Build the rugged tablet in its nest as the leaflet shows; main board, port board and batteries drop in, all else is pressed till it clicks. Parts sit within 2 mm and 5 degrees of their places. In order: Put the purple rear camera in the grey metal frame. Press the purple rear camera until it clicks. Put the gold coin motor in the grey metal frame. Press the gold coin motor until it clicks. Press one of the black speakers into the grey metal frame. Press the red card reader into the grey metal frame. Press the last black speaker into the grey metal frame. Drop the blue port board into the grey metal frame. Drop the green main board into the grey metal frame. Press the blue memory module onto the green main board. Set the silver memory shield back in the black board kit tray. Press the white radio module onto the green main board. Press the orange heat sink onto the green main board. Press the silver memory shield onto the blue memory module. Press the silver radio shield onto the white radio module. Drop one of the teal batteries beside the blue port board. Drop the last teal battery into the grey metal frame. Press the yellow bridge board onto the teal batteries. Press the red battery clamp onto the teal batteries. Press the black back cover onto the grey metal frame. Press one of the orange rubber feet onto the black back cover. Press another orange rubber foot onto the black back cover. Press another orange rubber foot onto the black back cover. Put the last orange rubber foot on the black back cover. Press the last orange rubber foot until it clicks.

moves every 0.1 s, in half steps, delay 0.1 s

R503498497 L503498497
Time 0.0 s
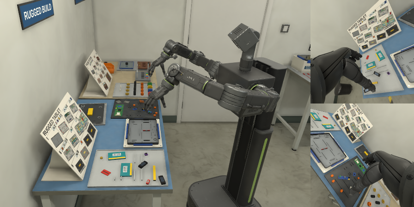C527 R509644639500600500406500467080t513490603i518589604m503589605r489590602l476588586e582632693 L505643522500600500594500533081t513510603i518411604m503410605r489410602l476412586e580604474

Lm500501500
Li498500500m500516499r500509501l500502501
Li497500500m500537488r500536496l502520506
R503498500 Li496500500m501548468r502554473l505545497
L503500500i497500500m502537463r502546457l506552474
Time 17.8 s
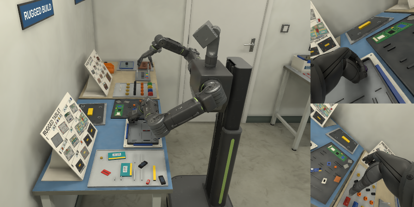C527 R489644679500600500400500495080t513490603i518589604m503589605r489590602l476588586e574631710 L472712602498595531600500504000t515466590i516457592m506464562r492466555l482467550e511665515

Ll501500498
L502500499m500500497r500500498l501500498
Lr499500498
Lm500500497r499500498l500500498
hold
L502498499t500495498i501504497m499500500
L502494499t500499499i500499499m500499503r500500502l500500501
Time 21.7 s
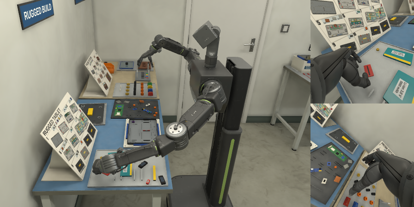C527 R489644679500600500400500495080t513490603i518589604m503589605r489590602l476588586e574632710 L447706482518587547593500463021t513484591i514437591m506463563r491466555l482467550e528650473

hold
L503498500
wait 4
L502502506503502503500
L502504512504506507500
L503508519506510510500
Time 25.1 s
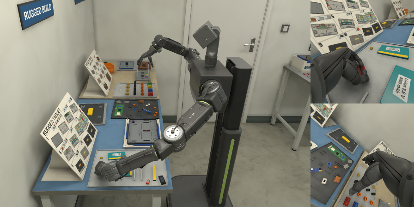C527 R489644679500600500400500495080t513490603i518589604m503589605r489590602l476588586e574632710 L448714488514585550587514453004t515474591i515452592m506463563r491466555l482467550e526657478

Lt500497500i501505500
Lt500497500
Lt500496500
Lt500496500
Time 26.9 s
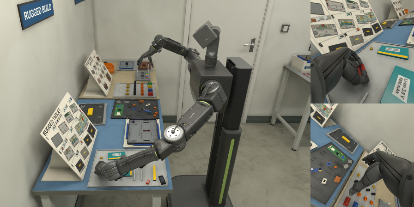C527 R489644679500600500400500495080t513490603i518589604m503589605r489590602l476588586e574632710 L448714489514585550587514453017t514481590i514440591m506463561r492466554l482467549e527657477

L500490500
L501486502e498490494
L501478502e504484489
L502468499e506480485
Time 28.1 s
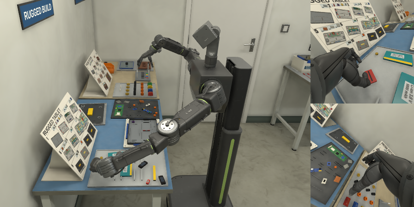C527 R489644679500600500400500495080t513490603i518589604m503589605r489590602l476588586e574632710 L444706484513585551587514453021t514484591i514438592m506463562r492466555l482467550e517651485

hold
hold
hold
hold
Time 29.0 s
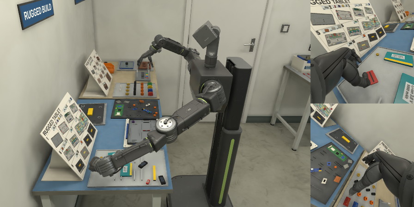C527 R489644679500600500400500495080t513490603i518589604m503589605r489590602l476588586e574632710 L443702484514586550587513453021t514484591i514438592m506463562r492466555l482467550e521649480

L531430466479486502500
L546442449467478501500
L551462436462474501500
L546480437462474498500
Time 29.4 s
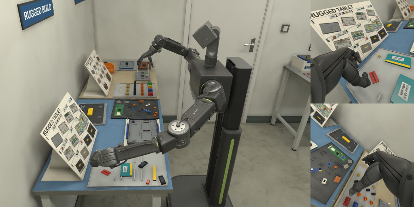C527 R489644679500600500400500495080t513490603i518589604m503589605r489590602l476588586e574632710 L447693478510591540591508459021t514484591i514438592m506463562r492466555l482467550e536643465

L536492446469478497500
L526496462477484498500
L519498476486490499500
hold
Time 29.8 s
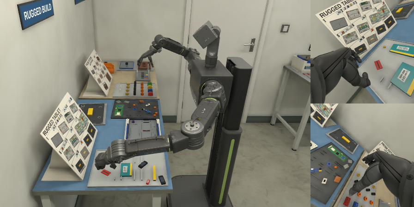C527 R489644679500600500400500495080t513490603i518589604m503589605r489590602l476588586e574632710 L452692470507596526595501469021t514484591i514438592m506463562r492466555l482467550e544639459

hold
L503498497497500500500
hold
hold
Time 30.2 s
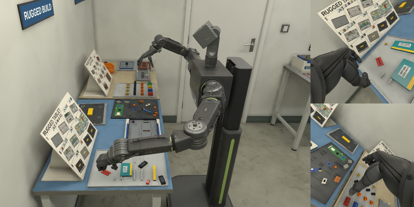C527 R489644679500600500400500495080t513490603i518589604m503589605r489590602l476588586e574632710 L453692468507597523595500470021t514484591i514438592m506463562r492466555l482467550e544638459

hold
L498502510502502499500t500497500i500503500
L492508522504502499500t500495500i500505500
L484514543507504496500
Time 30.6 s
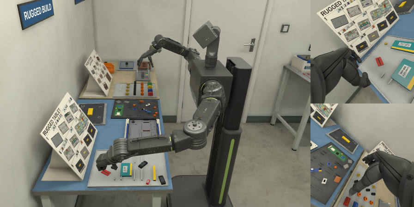C527 R489644679500600500400500495080t513490603i518589604m503589605r489590602l476588586e574632710 L453692469508597524595500469018t514482591i514440592m506463562r492466555l482467550e544639459

L473520562510506497500
L462530585515510496500t500501499i500502499
L450540602516514494500t501498499i501504498m500500498r500500498l501500498e426532555
L442548617520516493500t501499500i500501500m499500500r500499500l501500500e412536572
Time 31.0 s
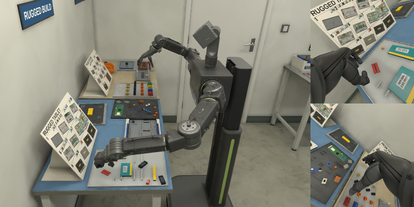C527 R489644679500600500400500495080t513490603i518589604m503589605r489590602l476588586e574632710 L448696481511595529594500465013t514479590i514444591m506463562r492466555l482467550e536642464

L437550624520516493500t500499500i500502500l500500499
L439546620519514492500i500498501m500500501r500500501l500500501
L445540609516512494500
L457532589513510494500
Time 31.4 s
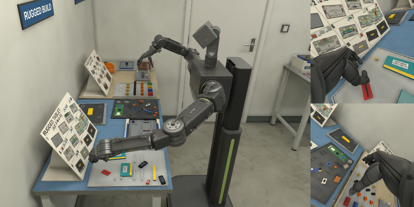C527 R489644679500600500400500495080t513490603i518589604m503589605r489590602l476588586e574632710 L438704499518591538590500457012t514478590i515444591m505463562r492466555l482467550e522648478

L470524567510508497500
L483516545
L492508528504502499500
hold
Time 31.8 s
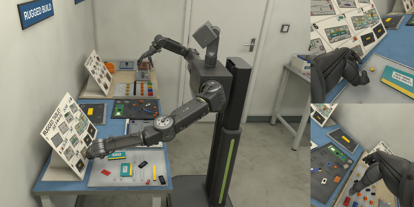C527 R489644679500600500400500495080t513490603i518589604m503589605r489590602l476588586e574632710 L434707508521588542589500454013t514478590i515443591m505463562r492466555l482467550e515651488

L500500506
hold
hold
hold
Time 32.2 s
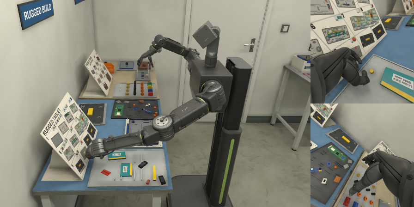C527 R489644679500600500400500495080t513490603i518589604m503589605r489590602l476588586e574632710 L433707509521588542589500454013t514478590i515443591m505463562r492466555l482467550e515651489

hold
L508504506
L513510515
L519520526
L520526530
L516530526
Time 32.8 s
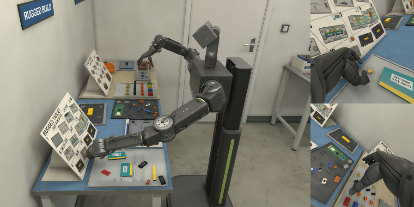C527 R489644679500600500400500495080t513490603i518589604m503589605r489590602l476588586e574632710 L435709511521588542589500454013t514478590i515443591m505463562r492466555l482467550e517652486

L510530518
L505526509
L503520503
hold
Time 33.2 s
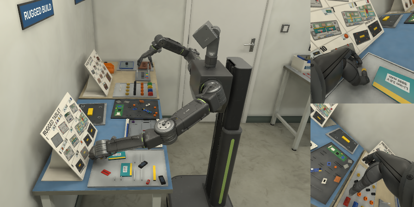C527 R489644679500600500400500495080t513490603i518589604m503589605r489590602l476588586e574632710 L436714514521588542589500454013t514478590i515443591m505463562r492466555l482467550e517655487

L503506500
hold
hold
hold
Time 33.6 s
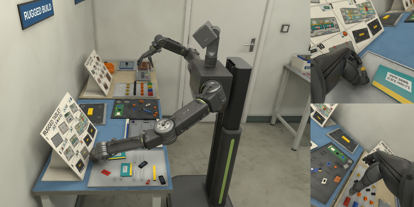C527 R489644679500600500400500495080t513490603i518589604m503589605r489590602l476588586e574632710 L436715514521588542589500454013t514478590i515443591m505463562r492466555l482467550e517655488

L504500499
L506502498t501498500i500502500
L507504496t501496500i500505500
L506502498
Lt500496500i500505500
Li501505500
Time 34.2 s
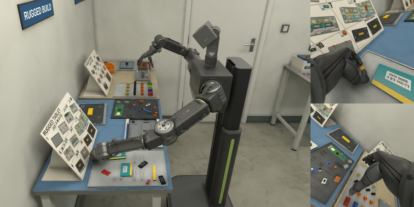C527 R489644679500600500400500495080t513490603i518589604m503589605r489590602l476588586e574632710 L437716514521588542589500454007t515475590i515447591m505463562r492466555l482467550e518656487

Li501505500
Lt500498500i501505500
Lt500502500i500501500
Lt500499499i500502498m500500499r500500499l500500499
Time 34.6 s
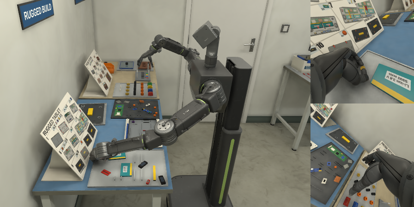C527 R489644679500600500400500495080t513490603i518589604m503589605r489590602l476588586e574632710 L437715514521588542589500454004t515474590i516451592m505463562r492466555l482467550e518656487

Lt500498498i500503497m500500497r500500497l500500498
Lt500496498i500503498
Lm500500497l501500498
Lm500500497r500500498l501500498
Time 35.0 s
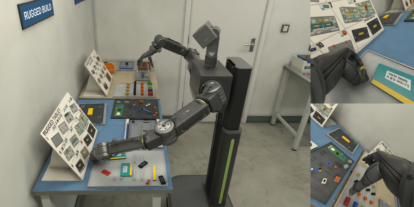C527 R489644679500600500400500495080t513490603i518589604m503589605r489590602l476588586e574632710 L437716514521588542589500454004t515474590i515451591m506463559r492466553l482467548e518656487

Lt500498499i500503499r500500498
Ll500500498
Lr500499499l500499499
hold
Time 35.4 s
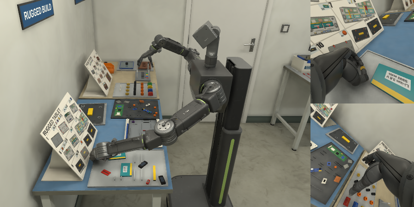C527 R489644679500600500400500495080t513490603i518589604m503589605r489590602l476588586e574632710 L437716514521588542589500454004t515474590i515451592m506463557r492466551l482466546e518656487

hold
L503496500
L503494500
L503488500
L504482499
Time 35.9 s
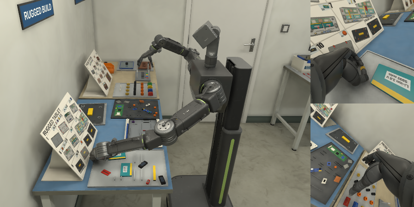C527 R489644679500600500400500495080t513490603i518589604m503589605r489590602l476588586e574632710 L437715514521588542589500454004t515474590i515451592m506463557r492466551l482466546e518655487

L506472500500502500500
L510462502500504500500e503474479
L526454515500512500500e514472467
L545452525500520500500
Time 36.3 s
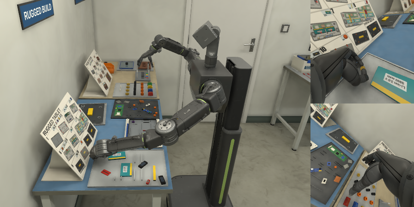C527 R489644679500600500400500495080t513490603i518589604m503589605r489590602l476588586e574632710 L438710514522588541588500453004t515474590i515451592m506463557r492466551l482466546e519652483

L573460543500530500500
L597474557502540499500
L615488568502548499500
L623496574502552499500t501496499i501504498e531496466
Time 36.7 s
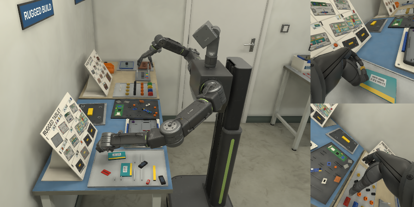C527 R489644679500600500400500495080t513490603i518589604m503589605r489590602l476588586e574632710 L450706522529589536578500438004t515474590i515451592m506463557r492466551l482466546e525650476

L626496575502554499500m500500499r500499499l500500499
L626496575502556499500
L627496573502556499500t500496499r500499498
L627496573502556499500m500499499
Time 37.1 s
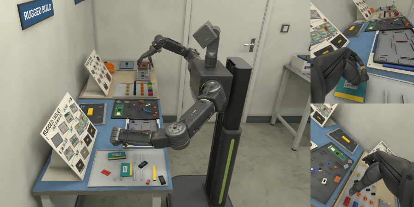C527 R489644679500600500400500495080t513490603i518589604m503589605r489590602l476588586e574632710 L469705533538589527558500419004t515474590i516451592m506463556r492465550l482466545e530649471

L627496576502554499500
L628498578502554499500e502502499
L630500579502554499500
L630502579502554499500
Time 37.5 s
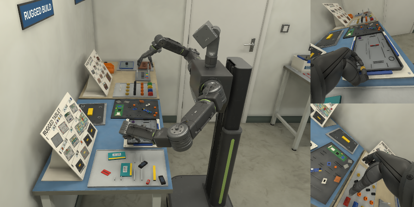C527 R489644679500600500400500495080t513490603i518589604m503589605r489590602l476588586e574632710 L488705544544589515533500406004t515474591i516452592m506462555r492464549l482466545e531650470

L620506571502550499500
L603512560502544499500
L577518542502532499500
L552524527500522500500
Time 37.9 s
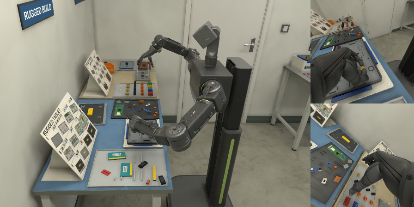C527 R489644679500600500400500495080t513490603i518589604m503589605r489590602l476588586e574632710 L504707554546588505510500400004t515474591i516452592m506462555r492464549l482466545e529652472

L529522512t500497499i500503499
L515516506m500501501r500501501
Ll500500501
Lm500501502
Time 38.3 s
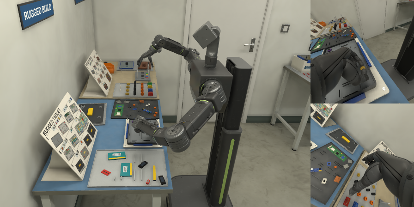C527 R489644679500600500400500495080t513490603i518589604m503589605r489590602l476588586e574632710 L508710556546589502505500400004t515474591i515452592m506463556r492465550l482466545e529654474

hold
L502500499
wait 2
L502500499
L500502497503500500500
L500506497517500501500
L500508500530500501500
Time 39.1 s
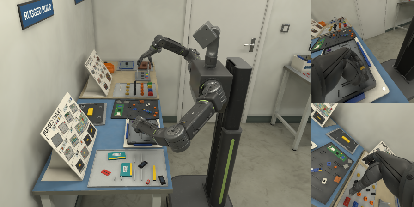C527 R489644679500600500400500495080t513490603i518589604m503589605r489590602l476588586e574632710 L508710556547588503505501400004t515474591i515452592m506464557r492465550l482466546e529655474

L500510500530500501500e520518493
L500512500
L502510499
L502508499
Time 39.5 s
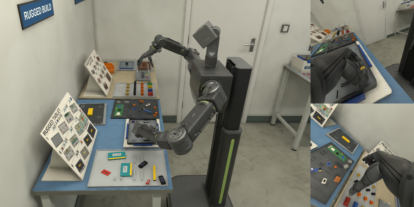C527 R489644679500600500400500495080t513490603i518589604m503589605r489590602l476588586e574631710 L507711556546588515504514401004t515474591i515452592m506464557r492465550l482466546e532657473

hold
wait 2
L503500497
L503500495
L504500492
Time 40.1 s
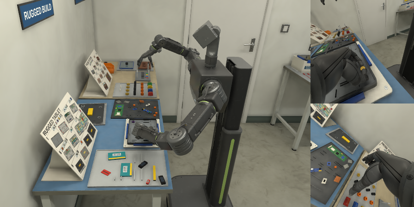C527 R489644679500600500400500495080t513490603i518589604m503589605r489590602l476588586e574631710 L508712556546587515505515401004t515474591i515452592m506464557r492465550l482466546e532657473

L504500492
L502500490
L501500492498500501500
L502502493493500501500
